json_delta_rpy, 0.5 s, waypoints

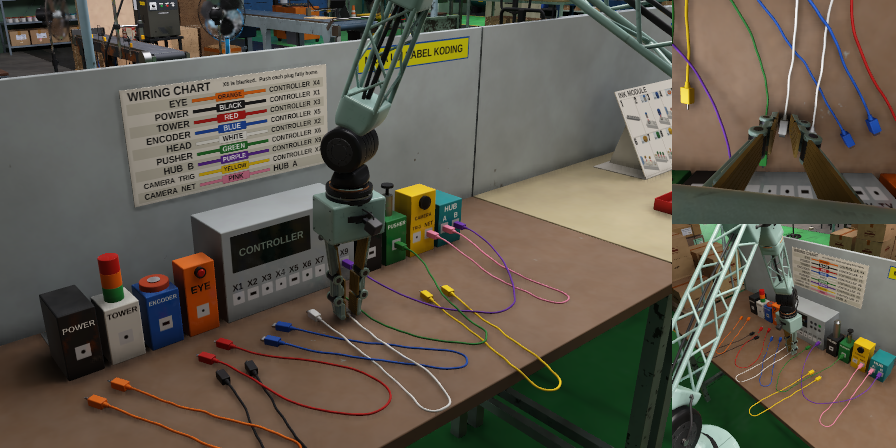R 293 -721 880, -1 -5 -100, 99 -13 0, 23. Base. Camera 1041 233 1540, -56 -74 -37, -79 61 -2

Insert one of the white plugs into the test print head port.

{"arm": {"position": {"x": 0.0, "y": 0.0, "z": 15.5}, "grip": 0.00}, "base": {"forward": -0.2, "left": 0.0, "turn_left": 0.0}}
